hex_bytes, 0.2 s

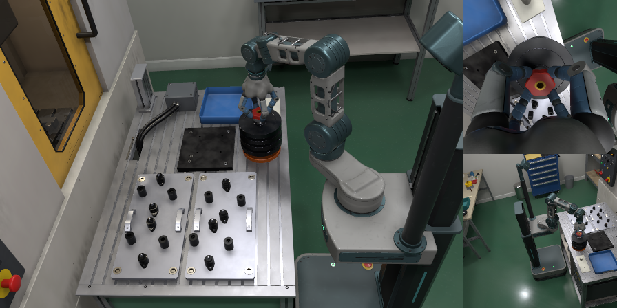R 9 1015 1236, 0 100 0, 29 0 -96, 48, tips 0 -32 157, 34 0 157, 0 34 157, -33 0 157. Base. Camera 1203, -6 70 71, 100 9 0

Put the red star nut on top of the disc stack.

8097FC818800800800CBD800800800800800800800800800800800800800800800
